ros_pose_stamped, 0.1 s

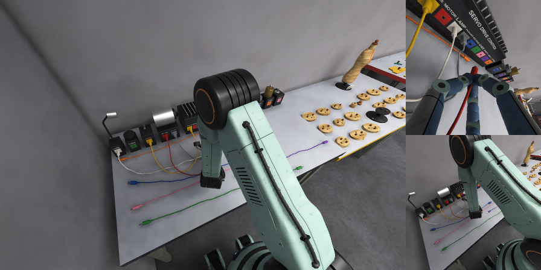R 496 -62 82, 85 -47 -26, -31 -83 47, 0, tips 0 -9 148, 4 3 148, -10 5 148. Base. Camera 47 182 681, 62 -24 -75, -36 -93 0
pose: {position: {x: 0.4964, y: -0.0617, z: 0.0820}, orientation: {x: 0.793, y: 0.000, z: 0.534, w: 0.294}}
gripper: {position: 0.0000}
thumb: {thumb_x: 0.0000, thumb_y: -0.0085, thumb_z: 0.1479}
index: {index_x: 0.0037, index_y: 0.0026, index_z: 0.1481}
middle: {middle_x: -0.0098, middle_y: 0.0046, middle_z: 0.1479}
base: {forward: 0.0000, left: 0.0000, turn_left: 0.000}

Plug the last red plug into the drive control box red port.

pose: {position: {x: 0.5089, y: -0.0522, z: 0.0802}, orientation: {x: 0.786, y: 0.050, z: 0.556, w: 0.267}}
thumb: {thumb_x: 0.0000, thumb_y: -0.0017, thumb_z: 0.1446}
index: {index_x: -0.0046, index_y: -0.0019, index_z: 0.1427}
middle: {middle_x: 0.0003, middle_y: -0.0013, middle_z: 0.1420}
base: {forward: 0.0000, left: -0.0001, turn_left: 0.000}
